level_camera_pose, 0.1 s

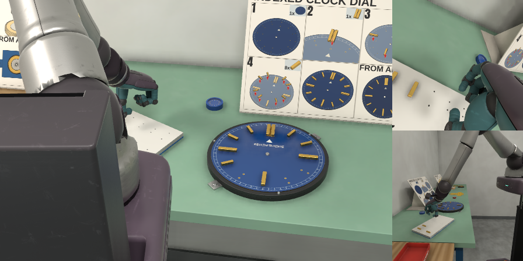R -157 760 1155, 1 100 0, 69 0 72, 18, tips 17 24 106, 17 70 108, 7 44 74, -10 40 66, -21 39 59. Base. Camera 812, -1 58 82, 100 2 0
R461690539501600500569500572018t500500500i500500500m500500500r500500500l500500500 B500500500

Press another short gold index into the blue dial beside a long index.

R450692547500600500562500578019
